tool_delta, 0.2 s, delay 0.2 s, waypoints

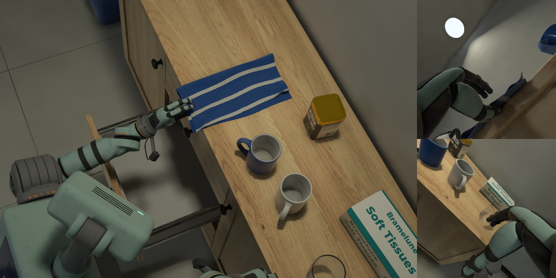R 180 1250 237, 0 100 0, 91 0 41, 81, tips 13 -10 103, 18 89 104, 3 90 105. L 51 1382 738, 91 2 41, -4 100 4, 24, tips 13 -21 104, 18 -57 105, 4 -58 105. Camera 2200, 7 90 42, 100 -8 0

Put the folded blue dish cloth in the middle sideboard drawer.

R500500500 L500492503479501500499t499500500i500500500m500501500
